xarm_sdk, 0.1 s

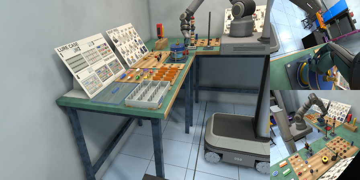R 402 35 891, 19 9 -98, -42 91 0, 0, tips 15 29 90, 16 45 92, 5 36 58. Base. Camera 167 1428 1223, 40 -82 -42, -91 -39 -11
arm.set_servo_cartesian([402.4, 35.3, 890.9, -180.0, 11.8, -155.3])
arm.set_gripper_position(0)
arm.move_thumb(14.8, 28.8, 90.4)
arm.move_index(15.6, 45.2, 92.0)
arm.move_middle(5.5, 36.5, 58.3)
base.move(0.0, 0.0, 0.0)

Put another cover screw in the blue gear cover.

arm.set_servo_cartesian([402.1, 35.1, 889.1, -180.0, 11.8, -155.3])
arm.set_gripper_position(1)
arm.move_thumb(14.7, 31.1, 89.4)
arm.move_index(16.0, 42.8, 90.7)
arm.move_middle(5.3, 36.5, 57.9)
base.move(0.1, -0.2, 0.0)
